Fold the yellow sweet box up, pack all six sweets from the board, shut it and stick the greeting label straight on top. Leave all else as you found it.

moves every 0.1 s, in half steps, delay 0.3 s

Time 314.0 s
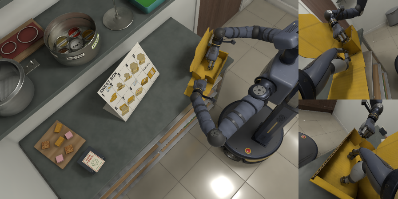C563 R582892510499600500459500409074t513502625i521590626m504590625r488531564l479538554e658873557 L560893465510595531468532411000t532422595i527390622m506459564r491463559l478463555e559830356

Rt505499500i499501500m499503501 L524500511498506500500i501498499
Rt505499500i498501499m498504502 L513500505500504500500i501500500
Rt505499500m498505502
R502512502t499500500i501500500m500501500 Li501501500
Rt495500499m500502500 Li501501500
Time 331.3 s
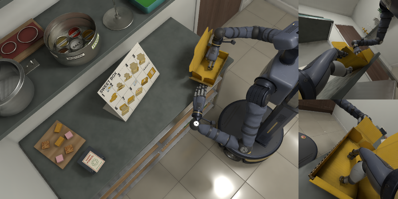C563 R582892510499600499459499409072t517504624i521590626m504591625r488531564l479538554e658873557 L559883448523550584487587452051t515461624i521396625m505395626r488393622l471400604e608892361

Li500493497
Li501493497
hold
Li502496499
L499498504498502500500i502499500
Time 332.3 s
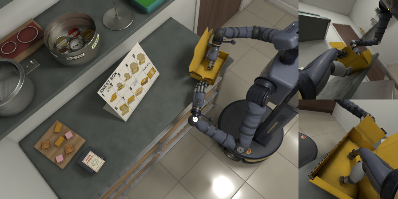C563 R582892510499600499459499409072t517504624i521590626m504591625r488531564l479538554e658873557 L559881451526553581484585450053t515461624i523392623m504394625r488393622l471400604e603890361

L499480535489512506500i497501500m499499500
L501484535489510506500i499495498m499497500
L507486534487506505500i501492498m499496499e459478501
L513488534484502507500m499495499
L518490532484500507500
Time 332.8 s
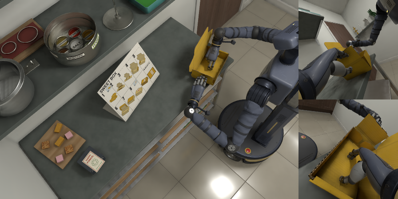C563 R582892510499600499459499409072t517504624i521590626m504591625r488531564l479538554e658873557 L559875459533563571473578443047t515461624i520403627m504394626r488393622l471400604e589886363

L520492533484500507500m500498500
L516494530484500509500i500497499m501500500
L513498525479500510500m502502500
L511502523477500511500m502503500
L512506521477500511500m502503501
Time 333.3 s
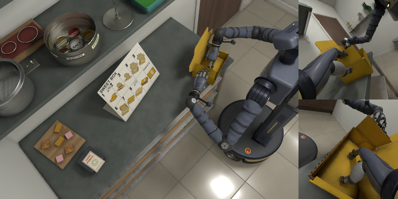C563 R582892510499600499459499409072t517504624i521590626m504591625r488531564l479538554e658873557 L563873467530573561468568434052t515461624i521396625m503392625r488393622l471400604e580880363

L510514519477500511500
L508522518477500511500m502503502
L507524516479500510500m501503502
L504522509484500507500m499503501
L502514502489500506500m497503500
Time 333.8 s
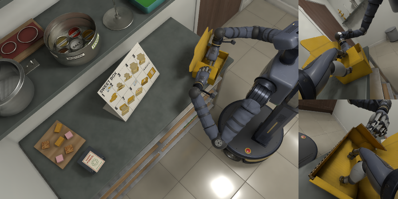C563 R582892510499600499459499409072t517504624i521590626m504591625r488531564l479538554e658873557 L565876472520588543462547421052t515461624i521394624m505393625r488393622l471400604e570872365

L500508502m497503499
Lm497503499
L498502502m498503499
Lm499502499
Lm501501500
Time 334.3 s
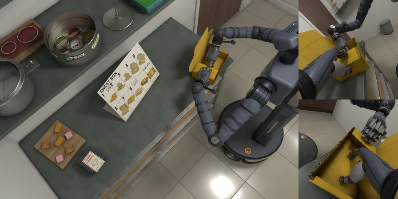C563 R582892510499600499459499409072t517504624i521590626m504591625r488531564l479538554e658873557 L566879473516592535460539417052t515461624i521394624m503394625r488393622l471400604e568871367

Lm503500502
Lm504501503
Lm505502503
Lm504502502
Lm502502501
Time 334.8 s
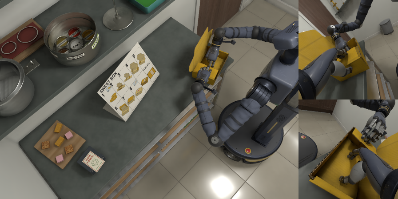C563 R582892510499600499459499409072t517504624i521590626m504591625r488531564l479538554e658873557 L566879473516592536460539417052t515461624i521394624m504393626r488393622l471400604e568871367

L500502500500500500500m498502499
L500504502498500502500m495500498
L501506504493500503500m493498497
L501510504487500505500m493500497
L501514506482500508500m495501498
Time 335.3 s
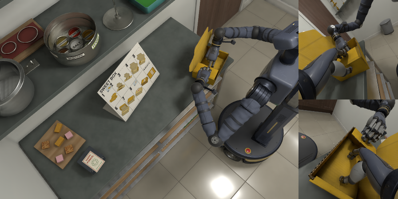C563 R582892510499600499459499409072t517504624i521590626m504591625r488531564l479538554e658873557 L566879473516592535460539417052t515461624i521394624m505393626r488393622l471400604e568871366

L499516506479502510500i501501500m500503500
L498512508478502510500i501502501m503501502
L498508508477502511500i501503501m504501503
L496508507477504511500i500506502m507503503
L497508505481504510500i499506502m508504503
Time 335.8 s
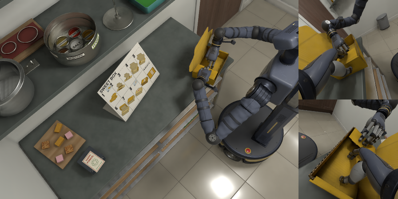C563 R582892510499600499459499409072t517504624i521590626m504591625r488531564l479538554e658873557 L566882473510597523457525413053t515461624i521394624m500393623r487393622l471400604e562869372

L497508505484502507500i499507502m507503503
L498504502489500504500i498506502m502502502
L498502502i498503501m496500499
L498502500i497499499m494499498
Li498494498m492496496
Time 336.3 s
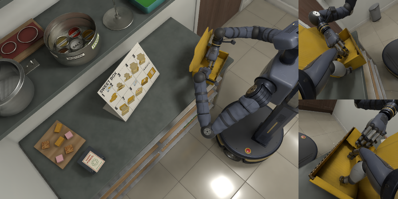C563 R582892510499600499459499409072t517504624i521590626m504591625r488531564l479538554e658873557 L565883474503600506454506412049t515461624i521399626m510395628r488393622l471400604e557868380

Li499490496m497498498
L498502502i501495498
Li503498500m502502501
Li503500500m503504502
Li502501501m504505503
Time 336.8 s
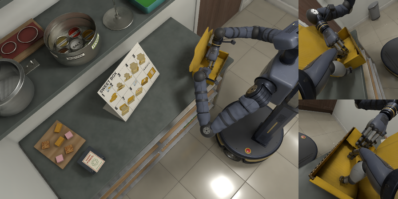C563 R582892510499600499459499409072t517504624i521590626m504591625r488531564l479538554e658873557 L565883474502600505454506411054t515461624i519392623m502392624r488393622l471400604e557868380

Li500505501m501516501r499508501
Li500514504m500516501r499517503
Li501517504r497517503
Li503517503r497518501
Li503518502m500506500r497518500
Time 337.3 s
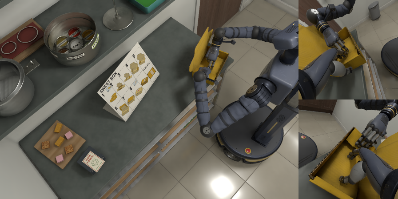C563 R582892510499600499459499409072t517504624i521590626m504591625r488531564l479538554e658873557 L565883474502600505454506411048t515461624i522398625m505399626r487398623l471400604e557868380

Li503518501r497518499
Li501518500r498517498
Li498517499r501517497
Li495517498r503516496
L497500497500500502500i494517497r505514496
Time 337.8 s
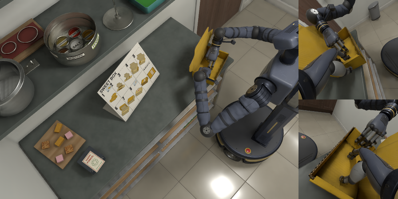C563 R582892510499600499459499409072t517504624i521590626m504591625r488531564l479538554e658873557 L565884474502600505454506411028t515461624i526423630m505411626r482424624l470400604e557868380

Lt501497499i495517497r506513497
Lt502492497i496515497
Lt503488496i498512497
Lt503485495i501496500m499514499r501515494
Lt504482494i502500500m498510502
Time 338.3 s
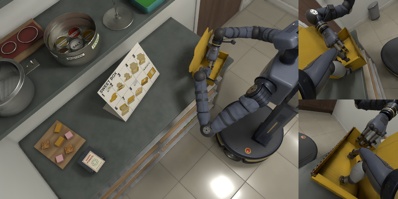C563 R582892510499600499459499409073t518504624i521590626m503594625r488531564l479538554e658873557 L566883474502600505453506412026t514464625i520435629m505412626r487435623l471400604e557868380

Lt505479493m498511501
Lt505477492i500501500m500512500
Lt505476491i500499500m500513498
Lt504476491m501513497
Lm501513497
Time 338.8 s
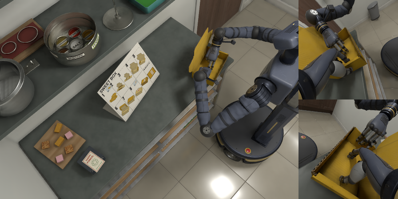C563 R582892509499600499459499409073t518504624i521590626m503594625r488531564l479538554e658873557 L566883474502600505453505412018t515463625i521434629m503424628r487436623l471400604e557868380

Lt503478491i500499500m501513496
hold
Lt500498499l502500500
Lt500497498i500498500
L496502499t501495497i500497500l501499500
Lt501491496
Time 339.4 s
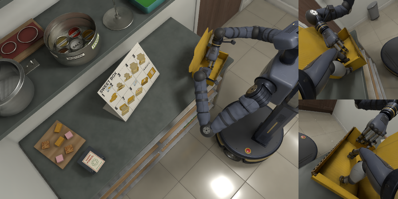C563 R582892509499600499459499409073t518504624i521590626m503594625r488531564l479538554e658873557 L566883474502600505453506412014t515463625i521433629m504434627r487436622l472400604e557868380

L495502495500498498500t502484495l499497499
L493502494505498497500t503478492
L493502492509496494500
L493502492514496493500t500496500i500499500
L493500492516498491500t500493500i500497500
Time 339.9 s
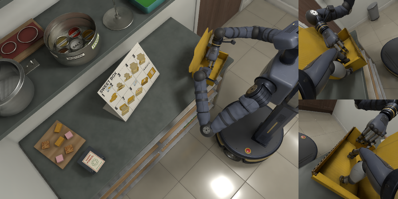C563 R582892510499600499459498409073t518504624i521590626m503595625r488531564l479538554e658873557 L566883474503600507452507412014t515464624i521435629m504437626r487438622l472397603e558868379

L493500492517498489500t501488498i500496501
L493500492516496491500t502482495
L493500494514496493500t503480493
Lt502482494
hold
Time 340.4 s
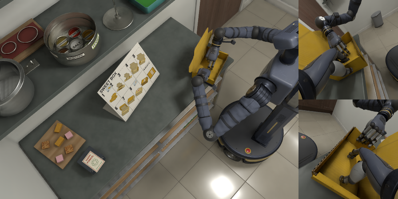C563 R582892509499600499459499409073t518504624i521590626m503595625r488531564l479538554e658873557 L566883474511597521454523414015t514464626i521432629m504436627r487436623l472397603e562869373

hold
L496500499502498498500
Lt501496498i501500500m501515494l501511505
Lt501497498i501512498m501515493l497512505
Lt501498498l496515506
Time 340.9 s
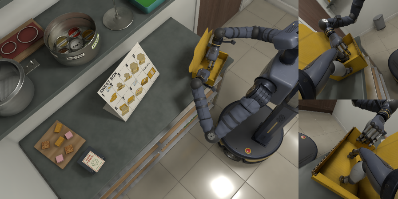C563 R582892509499600499459499409073t518504624i521590626m503595625r488531564l479538554e658873557 L565883474513596524454527415015t514463625i521431629m504436627r487436623l472397603e563870372

Lt501493497i500510498r501514494l497513504
Lt502486495i499507498l496509502
Lt503478493i499507498r501513494l498506501
Lt504471490l499502500
Lt503470489r502514494l499497500
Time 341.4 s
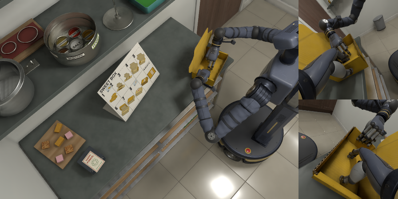C563 R582892509499600499459499409073t518505624i521590626m503595625r488531564l479538554e658873557 L566883474514596524454528415012t515467625i522440628m505440625r487440622l468420612e564870372

L495500497
hold
hold
L496504501495496503500
L498510502491496506500
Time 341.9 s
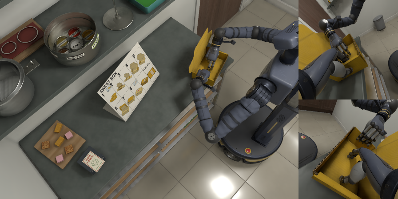C563 R582892509499600499459499409074t518504624i521590626m503595625r488531564l479538554e658873557 L566883474514596524454528416010t515464625i521439628m505439625r486439622l466421612e564870371

L498518502484498509500
L500528502477498511500
L500536502475498513500
L498544502475498511500
L496544499485496503500t501494499l501504500
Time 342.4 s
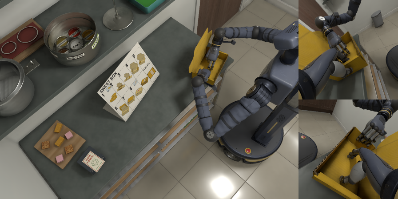C563 R582892509499600499459499409074t517504624i521590626m503595625r488531564l479538554e658873557 L566884474506599515453516413010t515464625i521439628m505440624r487440621l466421612e560869375

Rm502493500 L495542495497496495500t501491498
Rm503490499 L493534492504496491500t502485497l502505500
Rm503486499 L490524488506496491500t503477494l502506500
Rm502487499 Lt504471491l502506500
Rm500494500 Lt504471490l502505499
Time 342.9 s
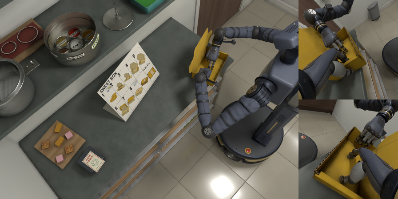C563 R582892510499600499459499409071t518505624i521590626m504592625r488531564l479538554e658873557 L566886475503599510452510413013t514469626i521441627m505442623r487442620l468425612e559869377

Rm498505501
hold
Rm498512501 Lt502491497i500499499m500512496r502512496l502504499
Rm498517500 Lt503486495i500507498m500514494r502515493l502505499
Rm497517500 Lt503485494l502504498
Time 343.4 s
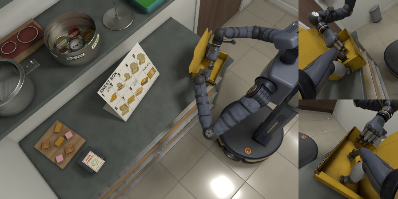C563 R582892510499600500459499409067t517506624i521591625m505583625r488531564l479538554e658873557 L566886474504599513452513413012t514467626i521440628m505440624r487441620l470432611e560869375

Ri500498500m498517499 Lt503480493l501502499
Rm499509500 Lt504474491
Rm502497501 Lt505468488i499506498
hold
Ri500500501m502485501
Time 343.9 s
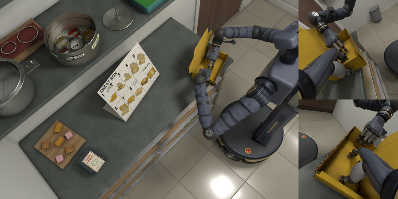C563 R582892510499600500459499409077t518505624i521591625m502604624r488531564l479538554e658873557 L566887475504599513452513413012t514468625i522441627m504442623r486442619l473438609e560869376

Rm502483500
Ri500501500m502483500
Ri500502499m501484498
Rm500490499 L491520492
Ri500502499m499500500
